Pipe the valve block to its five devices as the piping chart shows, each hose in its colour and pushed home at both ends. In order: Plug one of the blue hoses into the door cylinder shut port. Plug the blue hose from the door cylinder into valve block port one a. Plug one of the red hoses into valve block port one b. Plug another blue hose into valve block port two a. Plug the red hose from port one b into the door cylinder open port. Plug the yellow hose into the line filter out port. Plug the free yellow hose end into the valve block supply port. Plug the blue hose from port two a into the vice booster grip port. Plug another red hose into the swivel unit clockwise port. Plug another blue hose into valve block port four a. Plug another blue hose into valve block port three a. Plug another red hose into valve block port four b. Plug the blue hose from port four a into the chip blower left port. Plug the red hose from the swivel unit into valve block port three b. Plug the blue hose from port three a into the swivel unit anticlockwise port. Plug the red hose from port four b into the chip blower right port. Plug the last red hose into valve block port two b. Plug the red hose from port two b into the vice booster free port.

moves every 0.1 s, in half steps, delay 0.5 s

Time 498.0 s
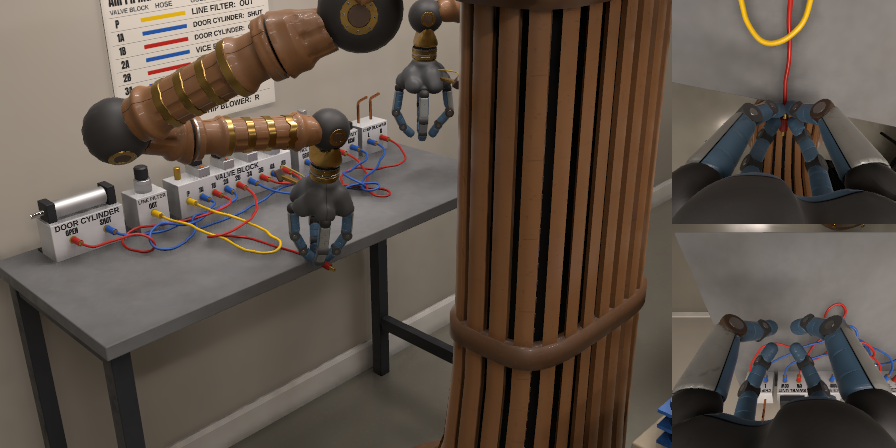C524 R548658753497600503400497504033t500474679i527500679m500527679r473500679e651560745 L484688643486598512483485598015t500515680i510500680m500480679r479500680e409598578

L496472499488500486500t500472479i454503465m500538471r536500473
L496472499489500486500t500473480m502536473r531501476
L499478498493500488500m503534475
L501488498496500493500t500496501i498504499m503500503r498501504
Lt500497500i499504499
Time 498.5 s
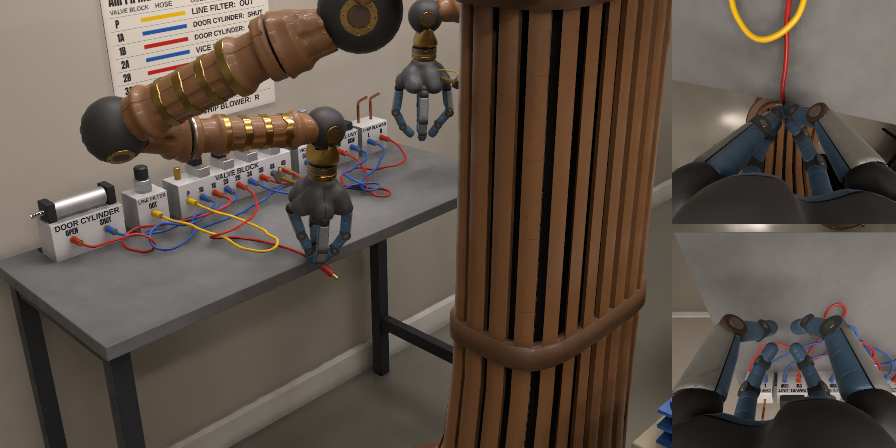C524 R548658753497600503400497504033t500474679i527500679m500527679r473500679e651560745 L484687642490599508483491598006t500509679i504497681m499484678r487500676e408598578

Li501503498m503502502r500500503
Lt500496498m503506500r504500501
Lt500501498i504504497m503505499r502500500
L504500495503500505500t500507499i512503500m502499498r496501499
L506502493506502508500t500509498i513502499m501493498r490500499
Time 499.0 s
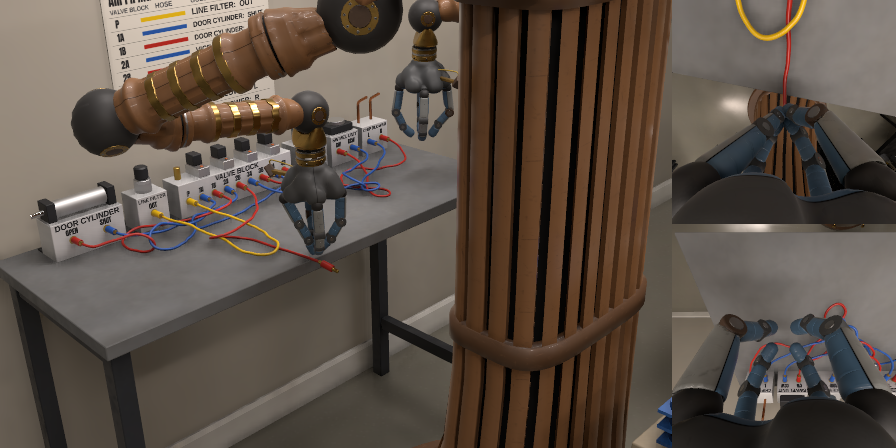C524 R548657753497600503400497504033t500474679i527500679m500527679r473500679e651560745 L484682642500600500483500599006t500510681i506496682m497485679r488500677e406594575

L508504494509506511500t500511498i517501499m500487498r485500499
L509506492511506514500t500512499i511500499m500488500r487500500
L509506492512506514500t500508500
L509506492512504514500i503500500
L509504492511504514500
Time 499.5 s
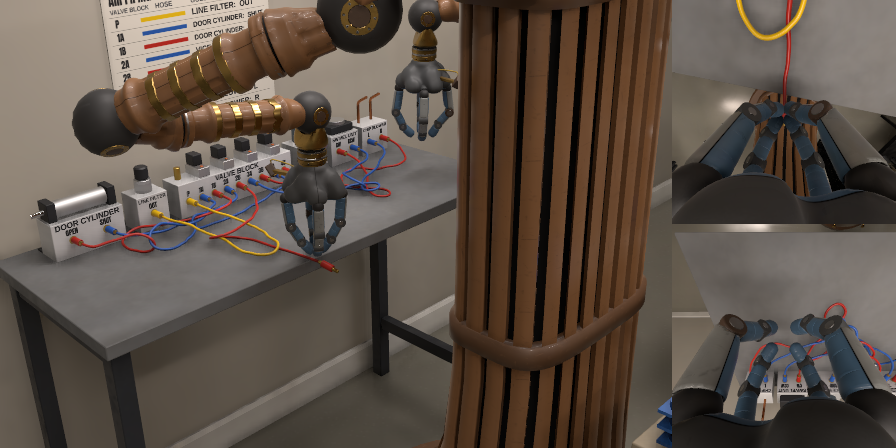C524 R548657753497600503400497504033t500474679i527500679m500527679r473500679e651560745 L484682642498600501483498599010t500515680i515499680m500485679r487500679e406594576

L507506492510506516500
L506512493511506514500
L506516493509504511500
L504520495506502508500
L501524496503500505500e508518500
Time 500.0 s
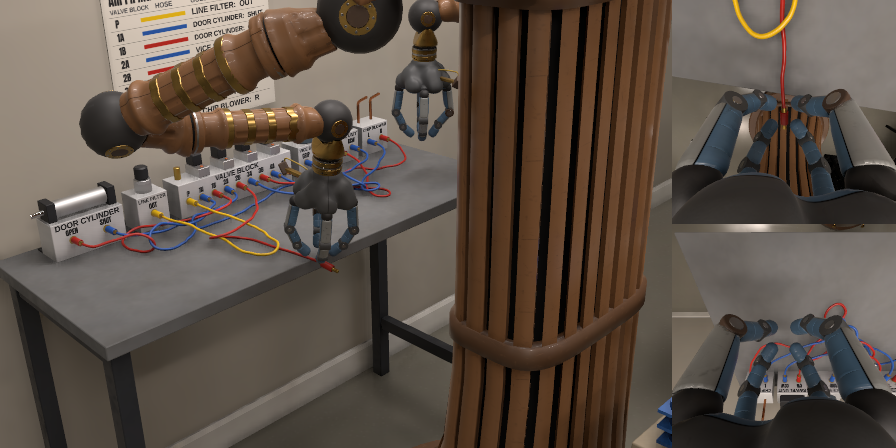C524 R548657753497600503400497504033t500474679i527500679m500527679r473500679e651560745 L486684641486598512489486598036t500528679i528500679m500472679r472500679e408596580

L501524498501500502500
L498518499
L499510498502500501500
Lt500502501
Lt500504502
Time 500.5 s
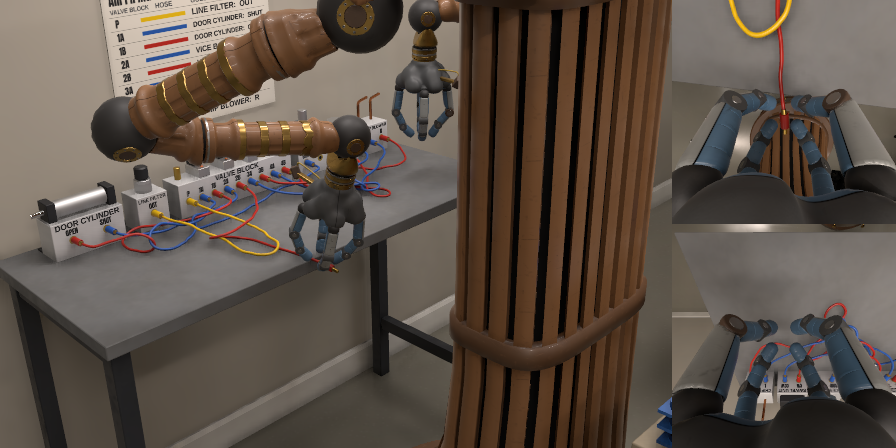C524 R548657753497600503400497504033t500474679i527500679m500527679r473500679e651560745 L487688640476595520494478597037t500528679i528500679m500472679r472500679e410600585

hold
Lt500501502i497500500m500503500r502500500
Lt500498501i495500500m500505500r504500500
Lt500497501i495500500m500505500r504500500
Lt500496501i494500500m500506500r505500500
Lt500496501i494500500m500506500r505500500
L501500498t500495500i494500500m500506500r505500500
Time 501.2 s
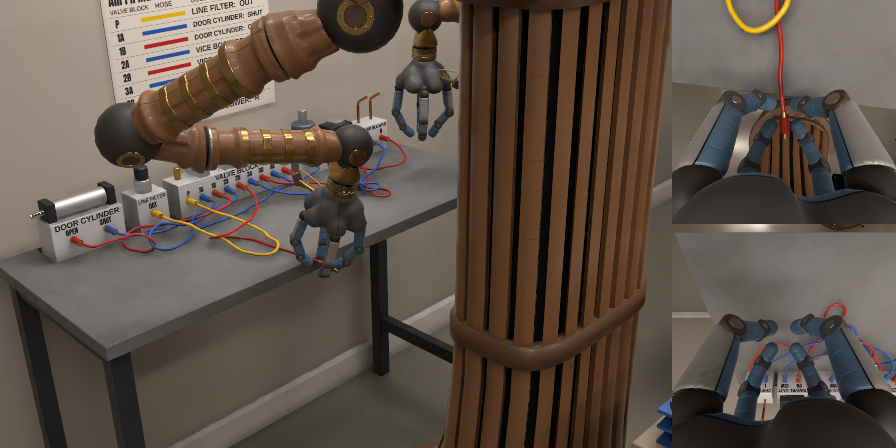C524 R548658753497600503400497504033t500474679i527500679m500527679r473500679e651560745 L487691640475595521495477597034t500526678i528500679m500472679r472500679e412602585

Lt500494500i494500500m500501500r500500499
Lt500494500i494500500m500500499r499499500
Lt500494500i493500499
Lt500500499i492500499
Lt500493496i489501494m499510495r509500496
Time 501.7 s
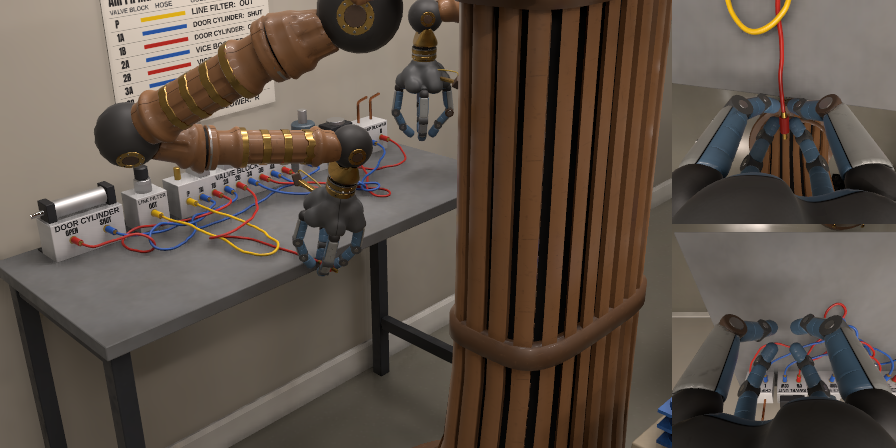C524 R548658753497600503400497504033t500474679i527500679m500527679r473500679e651560745 L487691641475595521494477597021t500520679i520500679m500479680r478500679e412602585

Lt500482489i474501483m499526486r524500487
Lt500473482i463501471m499537475r535500476
Lt500473481i461503469m499537473r534499475
Lt500477484i464503472m500532476r527499480
Lm502529478
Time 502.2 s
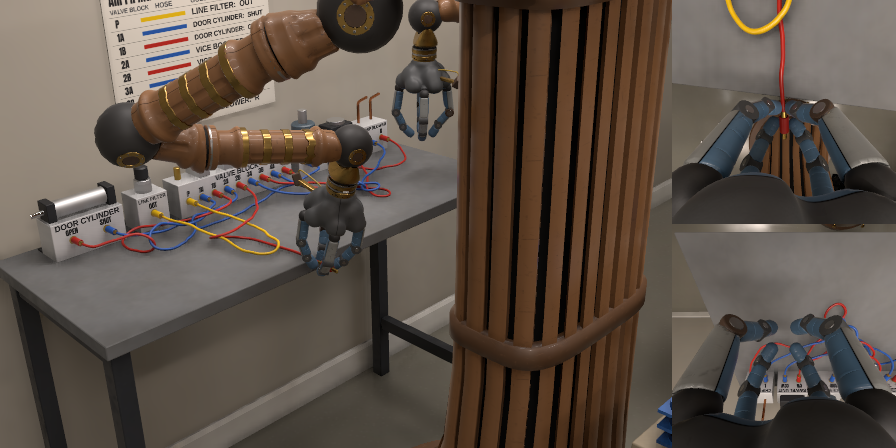C524 R548658753497600503400497504033t500474679i527500679m500527679r473500679e651560745 L487691641475595521494477597017t500516680i516499681m501479679r477500679e412602585

Lt500507504i504503503m502492505r492501506
Lr495501505
Lt500499500i494504497m502503499r500501501
Lt500484491i474504484m501523486r518500488
Lt500474483i462503471m500536473r532500476
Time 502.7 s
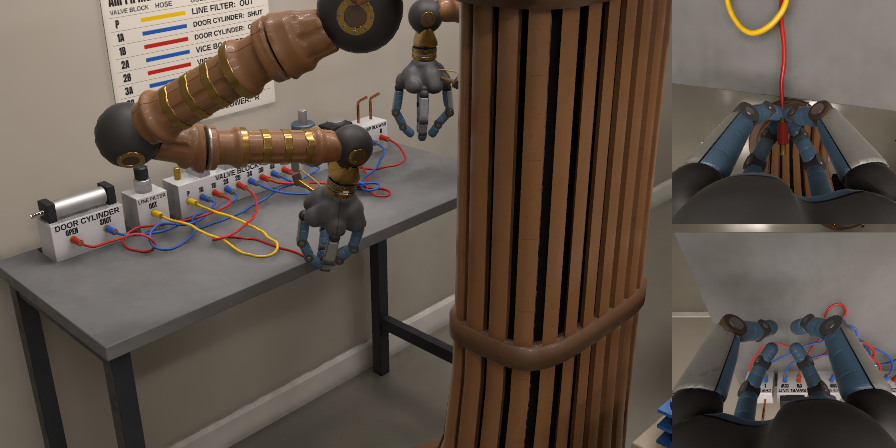C524 R548658753497600503400497504033t500474679i527500679m500527679r473500679e651560745 L487691641475595521494477597000t500507675i509497676m498490675r489499673e412602585

Lt500474482i461503470m500535473r531500476
Li463503471
Lt500478484i465504472m502530476r527501479
hold
Lt500497498i491504495m502505497r503500499
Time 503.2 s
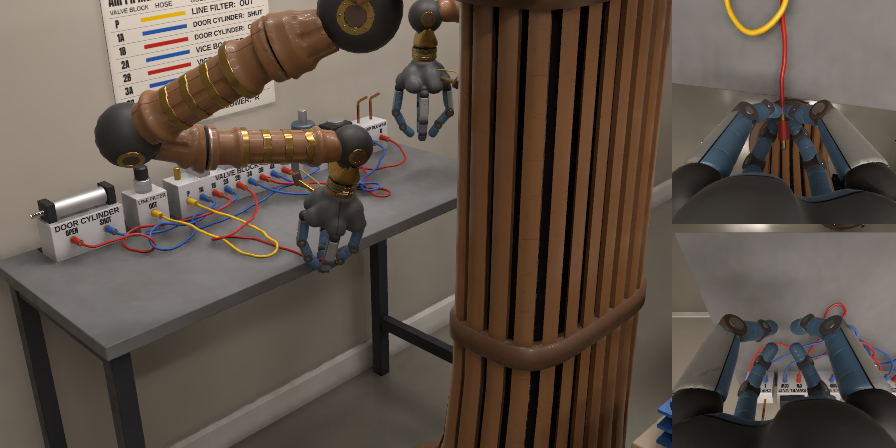C524 R548658753497600503400497504033t500474679i527500679m500527679r473500679e651560745 L487691641475595521494477597003t500510677i512497678m499488677r488500675e412602585

Lt500487492i477504485m502519488r517500490
L499492498493500494500t500477484i464504472m502532475r529500478
L498484499488500486500t500477483i464504471
L496476499483500480500
L496470499480500475500
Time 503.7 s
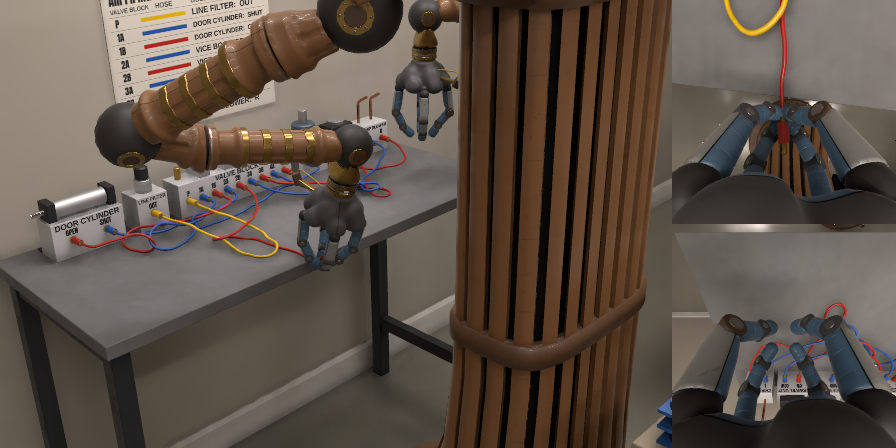C524 R548658753497600503400497504033t500474679i527500679m500527679r473500679e651560745 L487691641475595521494477597000t500508676i510496677m498490675r489500674e412602585

L498468499482500476500
L500474500485500481500
L500484500491500489500
hold
hold
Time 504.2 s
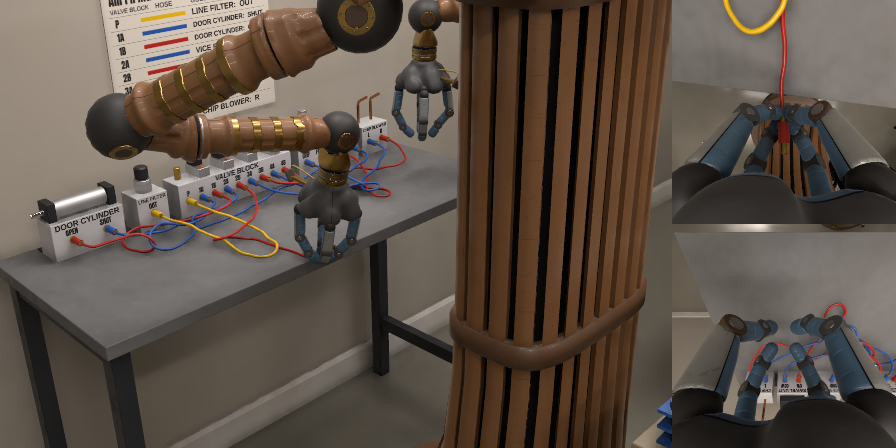C524 R548658753497600503400497504033t500474679i527500679m500527679r473500679e651560745 L487687641486598511493488599000t500509676i510496677m498490675r490500674e409598583

hold
hold
L514500502500492500500
L529500509500486500500e518536518
L545498516500480500500
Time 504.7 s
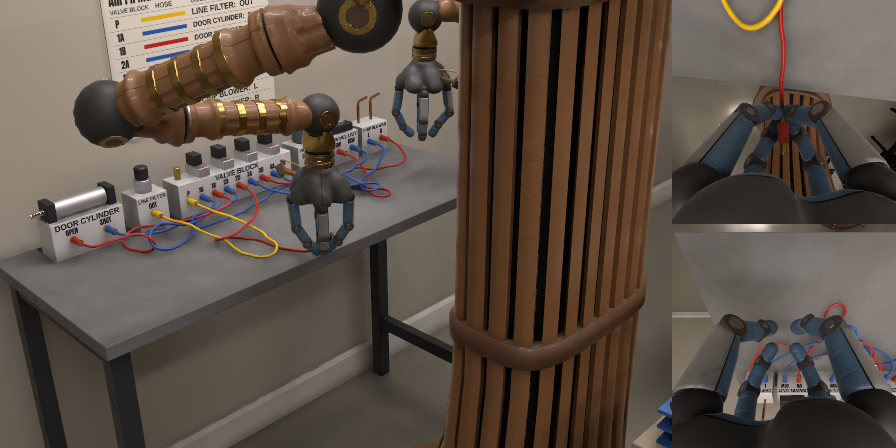C524 R548658753497600503400497504033t500474679i527500679m500527679r473500679e651560745 L487683641497600502492498600000t500509676i510496677m498490675r490500674e406591580

L556496521502472501500
L564496523501470502500
L567498528501472502500
L567498533501472502500
L566498537502472501500e560558556
L565498540500476500500
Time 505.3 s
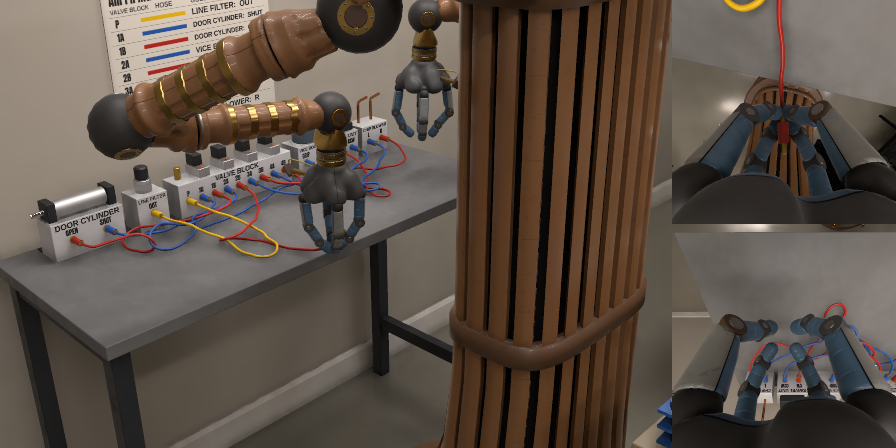C524 R548657753497600503400497504033t500474679i527500679m500527679r473500679e651560745 L495683644498600502479498598000t500509676i510496677m498490675r490500674e409598584

L565498540500478500500e553524572
L565498542502478501500e547502581
L563498546502478501500e551504574
L558498549502476501500e546492575
L554498550502476501500e545488572
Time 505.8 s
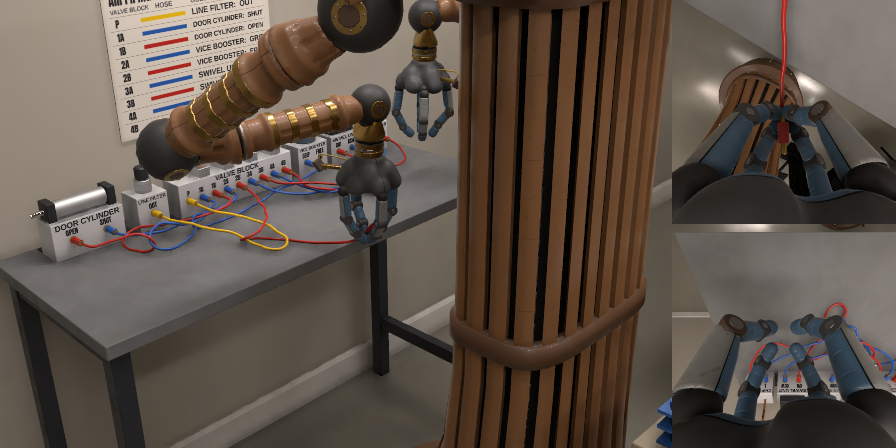C524 R548658753497600503400497504033t500474679i527500679m500527679r473500679e651560745 L513682653496600501453497588000t500508676i510496677m498490675r490500674e424614600

L548498554502474501500e550502557
L544498555502472501500e555510546
L538498553501470502500e546486556
L534496552503470503500e539474558
L525496547503474503500e535486542
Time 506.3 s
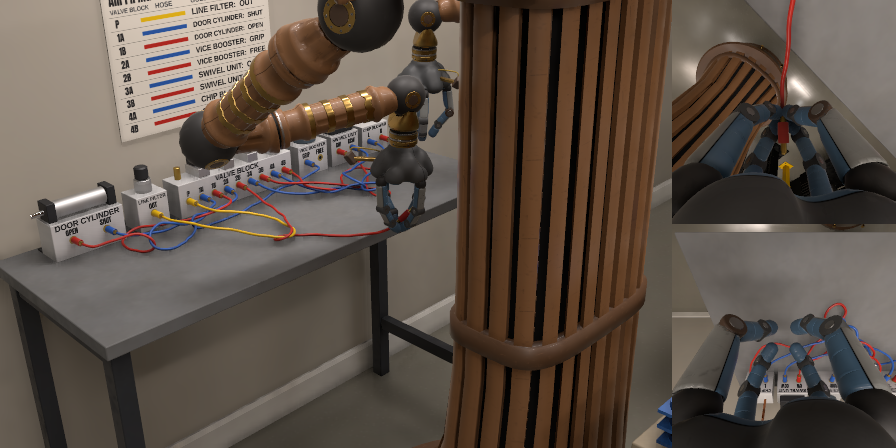C524 R548658753497600503400497504033t500474679i527500679m500527679r473500679e651560745 L530682666494600500435496576000t500508676i510496677m498490675r490500674e438617621

L518496539501478502500
L511496526500484500500
L508496515502490501500
L504496507502494501500
hold
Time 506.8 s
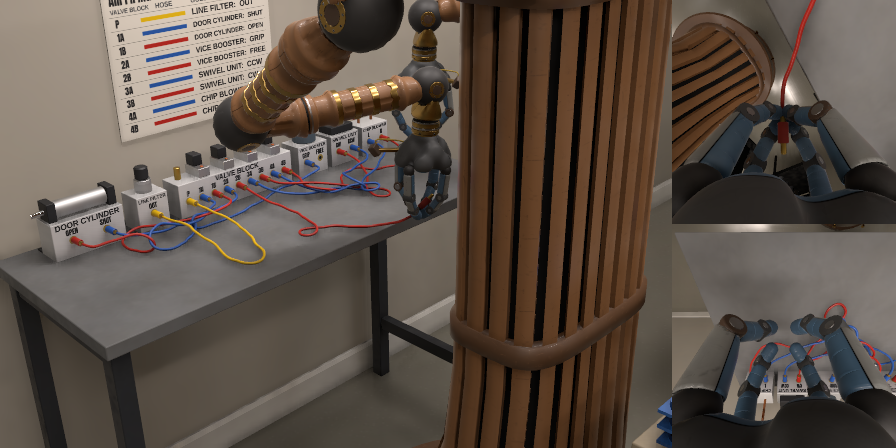C524 R548658753497600503400497504033t500474679i527500679m500527679r473500679e651560745 L541682682491600498417494556000t500508676i510496677m498490675r490500674e452615637

hold
hold
L486498506500498500500
L470498516499494502500
L454500528499490502500
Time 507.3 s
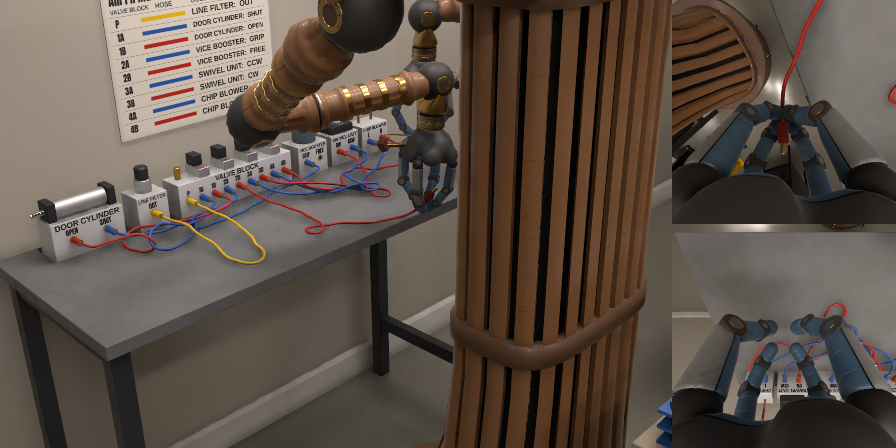C524 R548657753497600503400497504033t500474679i527500679m500527679r473500679e651560745 L543681688490599497411493545000t500508676i510497677m498490675r490500674e458614642

L443502537499488504500
L435500541499488504500
L434500539501488504500
L437502535501488504500
L443506535498488506500e490482505
L455510530498490506500
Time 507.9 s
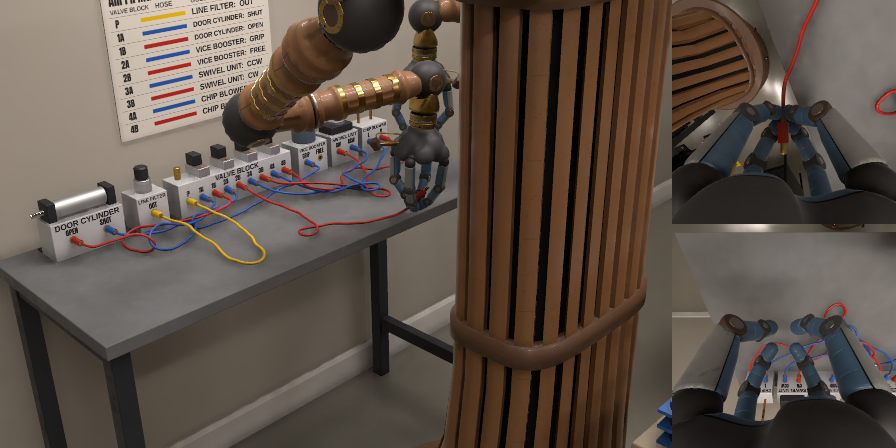C524 R548658753497600503400497504033t500474679i527500679m500527679r473500679e651560745 L537681692490599496409492542000t500508676i510497677m498490675r490500674e455614641

L466516521499492504500
L480520511499494502500
L491518503
L496510499
L499502498
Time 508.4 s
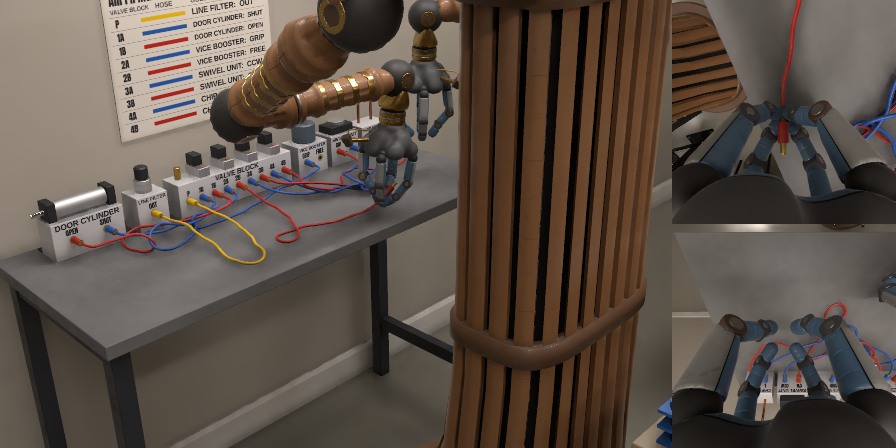C524 R548657753497600503400497504033t500474679i527500679m500527679r473500679e651560745 L520682703486599493406489531000t500508676i510497677m498490675r490500674e450610640

hold
hold
L501498498502500499500t500481486i469503475m502527479r525500481
L499498498504500495500t500497495i488503489m502509491r508500493
L499500498504500493500t500514501i512503499m502487501r488500502
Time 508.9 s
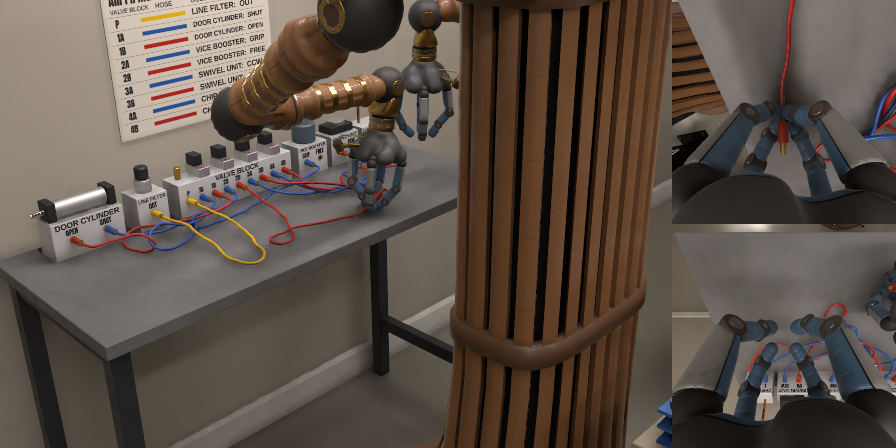C524 R548658753497600503400497504033t500474679i527500679m500527679r473500679e651560745 L515687706485598491404488527000t500508676i510497677m498490675r490500674e451610640

L499500498505500491500t500520503i520503502m502479504r480499505
L499500496505500491500t500521504i520504503m501481505
L499498496504500493500t500512502i513502503
Lt500503500i504500500
L501500498i499500500m500496501r497500501
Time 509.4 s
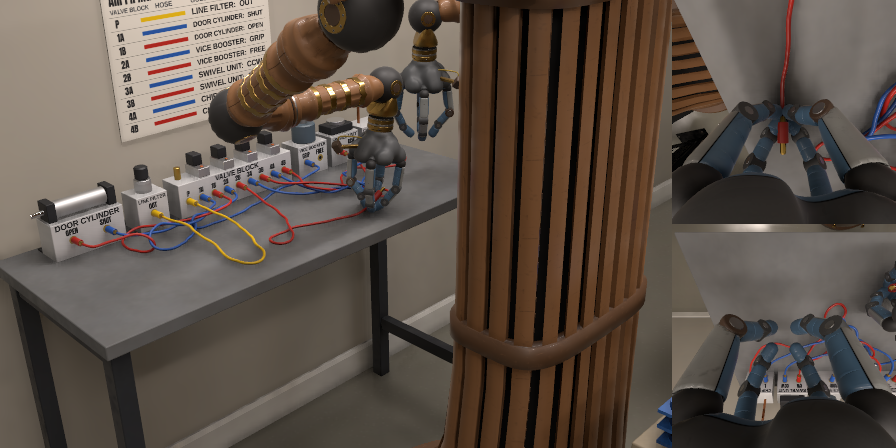C524 R548658753497600503400497504033t500474679i527500679m500527679r473500679e651560745 L515687707487599493404490527002t500511676i512497677m499489674r489501674e450611639

Lr497500501
Lt500499500
Lm500497501r497500501
Lr497500501
L499496498501500498500r497500501
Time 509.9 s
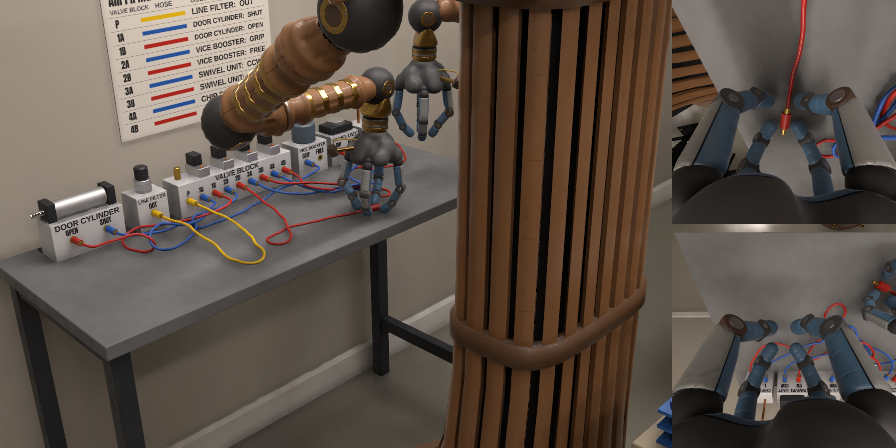C524 R548657753497600503400497504033t500474679i527500679m500527679r473500679e651560745 L514687706493600496404494527042t500532679i532500679m500471678r471500678e447613635

L497478497504500495500r497500501
L495454494507498492500m500500501r499500500
L485432487505490491500m500501500r501500500
L473420479504484493500m500502499e465482479
L457422470503476497500
R499498496502502501500 L444430462501466498500e449470468
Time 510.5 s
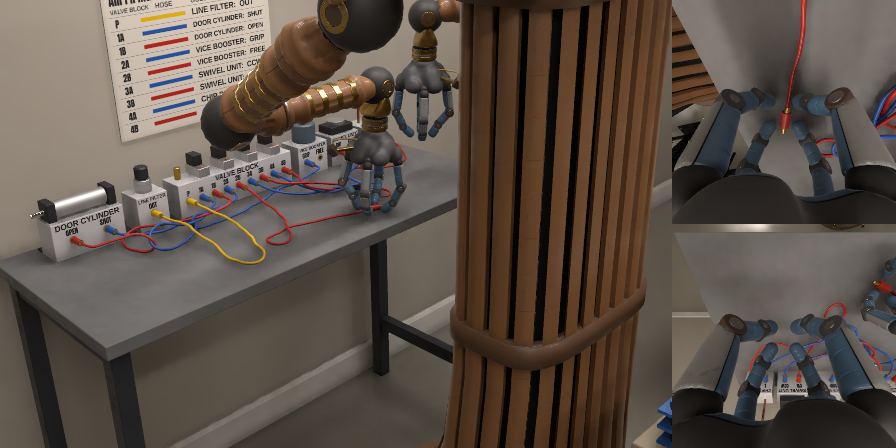C524 R548658753497600503400497504033t500474679i527500679m500527679r473500679e651560745 L515686707494600496404495527044t500531679i530500679m500468679r468500679e447613634

R493500488502512501500 L434450455498460499500e443466460
R485500479502522501500 L428468449498456499500e440464451
R477502466502534501500 L426484446498454499500e442470443
R473504458502546501500 L424492446498454499500e454490432
R470504455502552501500 L424496446498454499500e456486430
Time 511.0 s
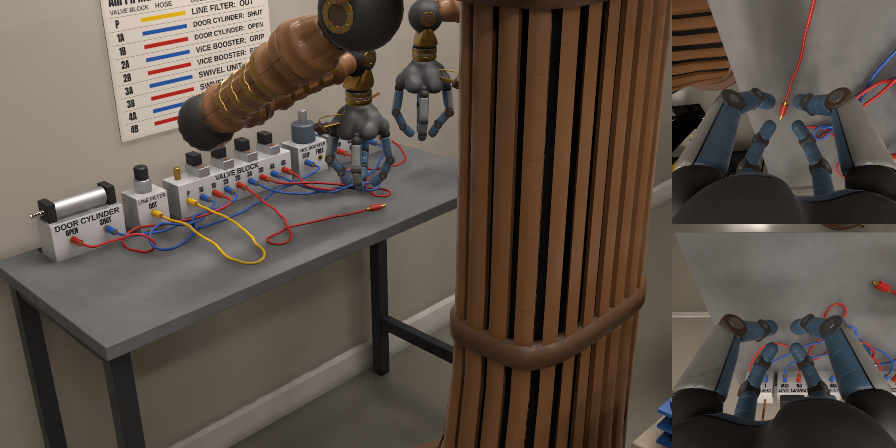C524 R548658753497600503400496504033t500474679i527500679m500527679r473500679e651560745 L508668702500600501401500511042t500531679i530500679m500469679r469500679e437610627

R468506455502552501500 L424496446498454499500e454474430
R466508454502554501500 L424494448498454501500e463486428
R466508454504554501500 L423492450498452499500e475504424
R466506452504554501500 L426494448498454499500
R468504453502554501500 L428496449498454499500e476488426
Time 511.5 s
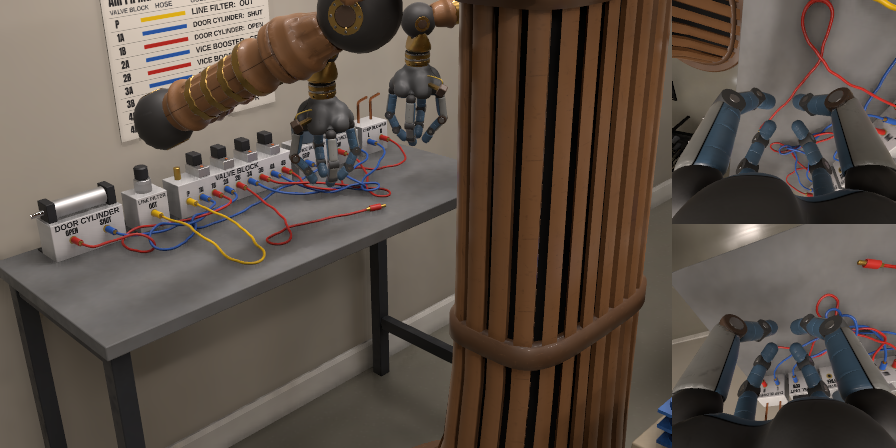C524 R543659746497600506406495534033t500474679i527500679m500527679r473500679e647565746 L488661688500600501405501469042t500531679i530500679m500469679r469500679e422603611

R468506453502554499500 L430494450498454499500e471466431
R468510453502554499500 L428490449498454501500e480478429
R468508453502554499500 L425490450499454502500e491498426
R469506451502554499500 L425492452500454500500e497506426
R467506450502554499500e436542497 L426492453498456499500e500506429
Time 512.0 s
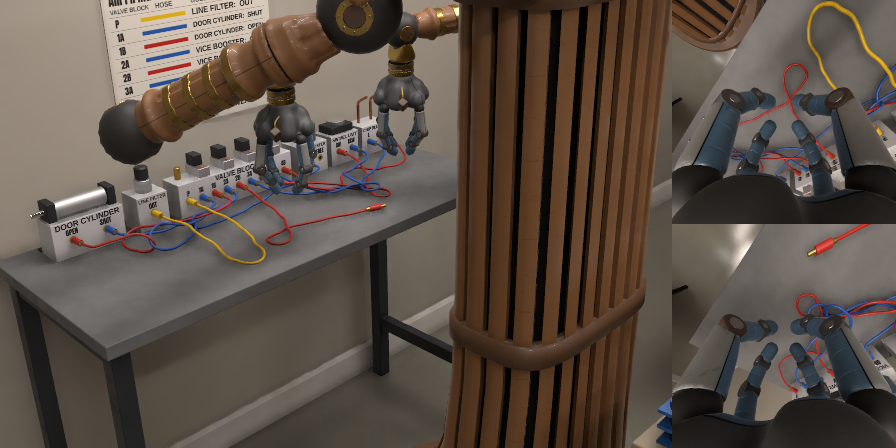C524 R534661734500600509436493576033t500474679i527500679m500527679r473500679e636577749 L467660675500600501428501431042t500531679i530500679m500469679r469500679e412602589

R469506451502554499500e431510508 L430494454498458499500e504504437
R471506456502552499500e435504508 L439496459499462502500
R472506460501548498500e440504505 L450496466499468502500
R477504466501542498500e448494505 L464496474500478500500e498492470
R481502473500534500500e460498502 L476498482500486500500e495480482
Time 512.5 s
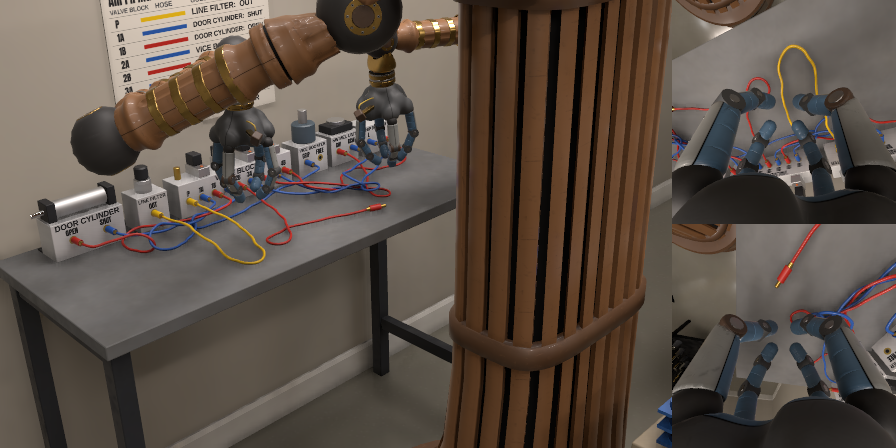C524 R525663721506599509482492598033t500474679i527500679m500527679r473500679e620590749 L446658662500600501465501406042t500531679i530500679m500469679r469500679e408599567

R485504479500526500500e474512496 L490498491499492502500e493486494
R492502485500518500500 L499498496
R498500493
R501500498500502500500
hold
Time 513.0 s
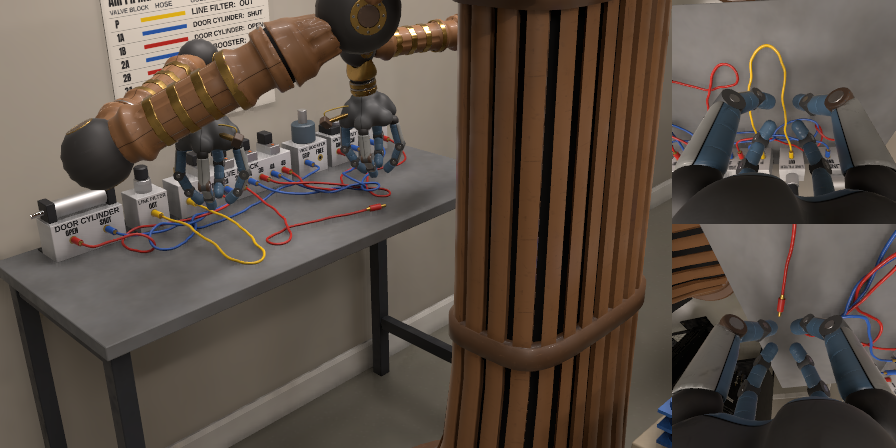C524 R517665710512599507527490596033t500474679i527500679m500527679r473500679e603592751 L432657652501600500494500400042t500531679i530500679m500469679r469500679e409599552

hold
hold
hold
hold
R502498499 L504498501
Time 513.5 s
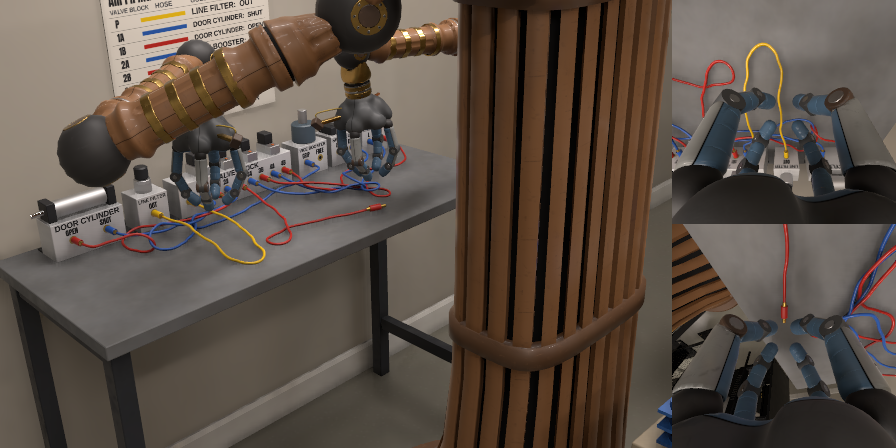C524 R515665708513599505538490592033t500474679i527500679m500527679r473500679e599594750 L431657652500600500496500400042t500531679i530500679m500469679r469500679e408597550

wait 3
R499518498498500506500
R496538499497500510500
R496558499496502513500
R496570499493502515500e540538479
R495568496494500513500e533534481
R496558499497500511500e522526484
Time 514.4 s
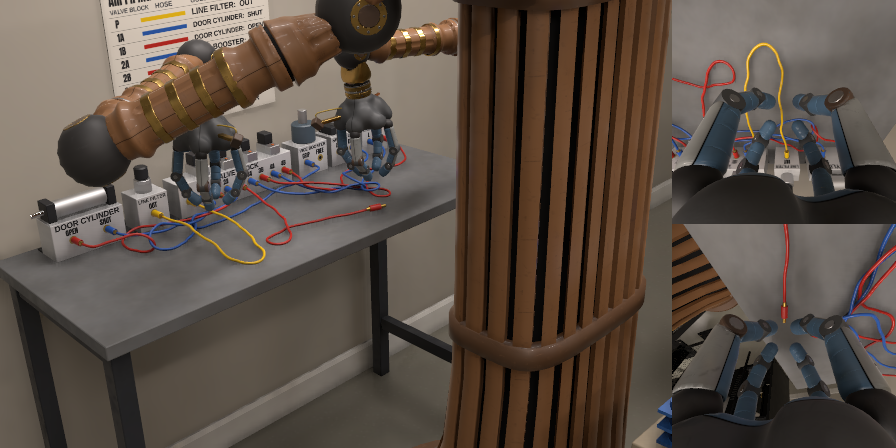C524 R515665708513599505538490592033t500474679i527500679m500527679r473500679e599594750 L431657652500600500496500400042t500531679i530500679m500469679r469500679e408597551

R498546499
R500530500
R501516498
hold
R502508499
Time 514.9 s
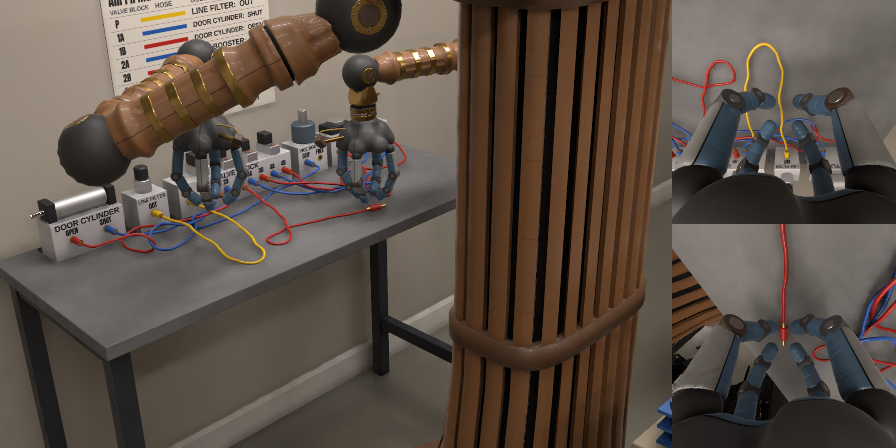C524 R513681707503600500539498592033t500474679i527500679m500527679r473500679e608603745 L431657652500600500496500400042t500531679i530500679m500469679r469500679e408597551

hold
Rt500502500i498500500m500498500r503500500
Rt500504500i495500500m500495500r505500500
Rt500504500
Rt500504500i496500500m500496500r504500500
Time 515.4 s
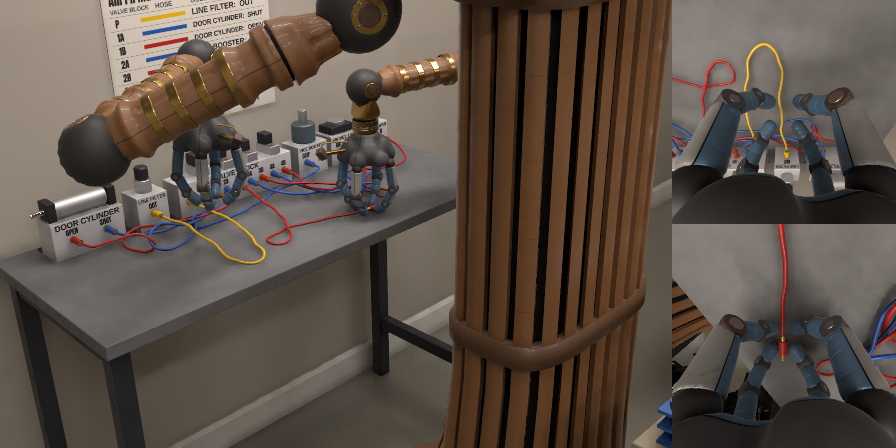C524 R512688707500600500539500592033t500474679i526500679m500526679r474500679e609606743 L431657652500600500496500400042t500531679i530500679m500469679r469500679e408597551

Rt500504500i496500500m500501500r499500500
Rt500504500i496500500
Rt500504500i496500500
Rt500504501i496500501
Rt500503501i496500501
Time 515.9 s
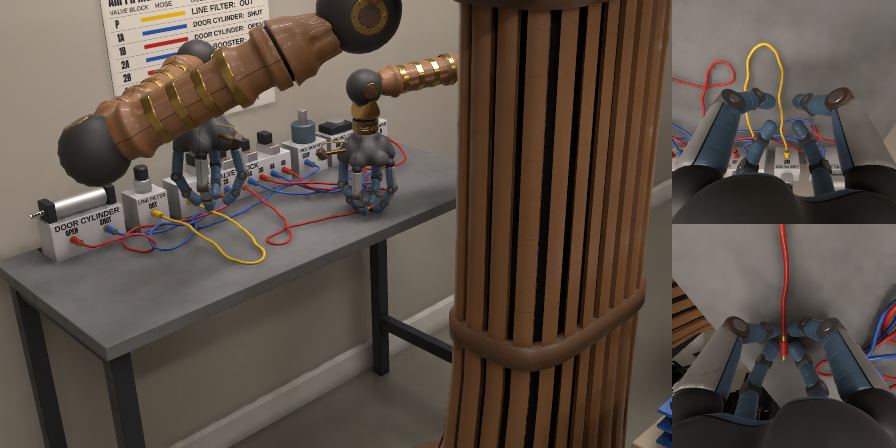C524 R512688707500600500539500592025t500478678i522500679m500522679r478500679e610606743 L431657652500600500496500400042t500531679i530500679m500469679r469500679e408597551

Rt500504501i496500501
Rt500505500i495499500
Rt500506499i494499499
Rt500507499i498499499
Rt500507499
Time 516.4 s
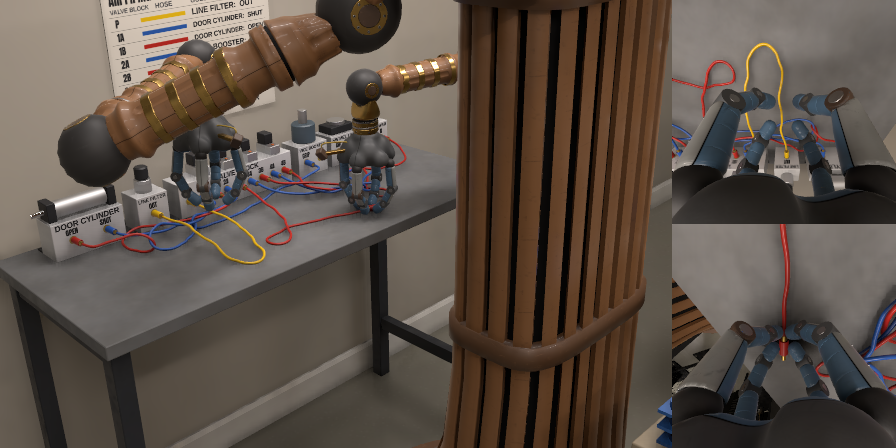C524 R512688707500600500539500592019t500485679i516501679m500524678r477500678e610606743 L431657652500600500496500400042t500531679i530500679m500469679r469500679e408597551

R506510502t500507496i490498495m500493497r507500497
R505500504t500517489i473497484m500477488r522500488
R505486504t500526481i461496472m500465477r534500478
R504468499t500527481i460496470m499468478r529501480
R502456499t500521486i467495477m498476485r521503486e493480510
